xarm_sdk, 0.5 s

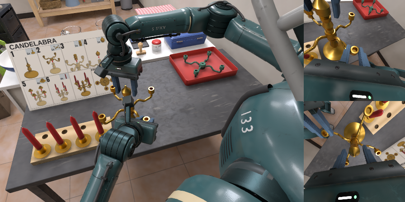R 491 31 219, 0 0 -100, 87 49 0, 49. L 385 42 162, 38 -72 -57, -88 -47 0, 25. Base. Camera 91 284 635, 52 -48 -71, -70 -72 -3
right.set_servo_cartesian([490.8, 31.1, 218.9, -179.8, 0.1, 119.6])
right.set_gripper_position(377)
left.set_servo_cartesian([385.2, 42.0, 161.8, 179.8, -55.0, -61.9])
left.set_gripper_position(193)
base.move(0.0, 0.0, 0.0)

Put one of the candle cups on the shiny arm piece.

right.set_servo_cartesian([490.6, 31.1, 257.5, -179.8, 0.1, 119.6])
left.set_servo_cartesian([385.2, 42.1, 161.7, 179.7, -55.0, -61.7])
left.set_gripper_position(343)
